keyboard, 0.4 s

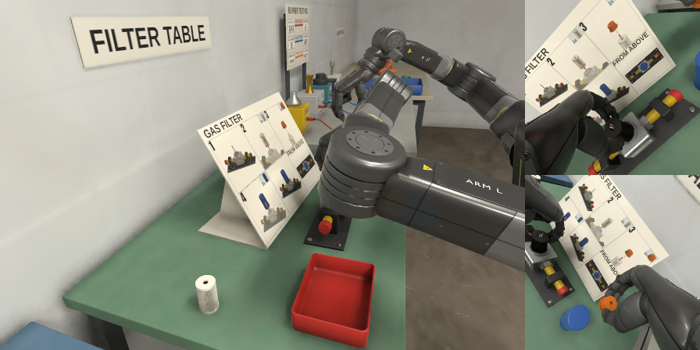R 238 257 939, 1 100 0, -100 1 -4, 19, tips 16 29 124, 23 62 126, 6 62 126, -10 43 56, -22 41 51. L 165 334 730, 0 100 -1, 85 0 -53, 28, tips 15 -24 124, 24 -67 126, 6 -66 125, -10 -40 60, -21 -39 55. Base. Camera 459, -2 42 91, 100 5 0

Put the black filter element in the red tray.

R> x15 L> d2 r60 w1 x15 thumb 0 -3 0 index 0 2 0 middle 0 1 0 ring 0 -1 -2 little 0 -1 -2
